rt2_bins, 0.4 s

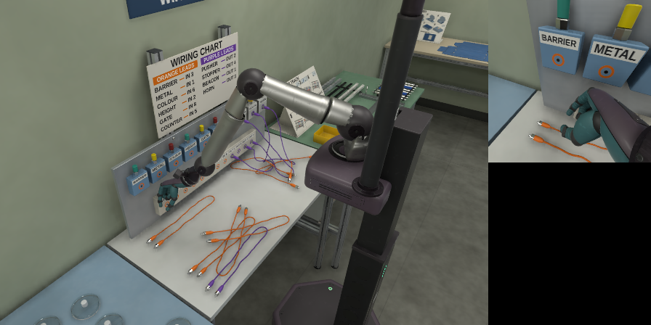R 602 383 131, 2 49 -87, 100 1 2, 11, tips 15 28 124, 15 65 125, 6 43 74, -10 40 66, -21 39 60. Base. Camera -253 1022 1055, 49 -66 -58, -80 -59 0

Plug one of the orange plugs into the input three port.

0 131 155 93 139 129 104 227 128 128 128 128 128 128 128 128 128 128 128 128 128 128 128 128 128 128
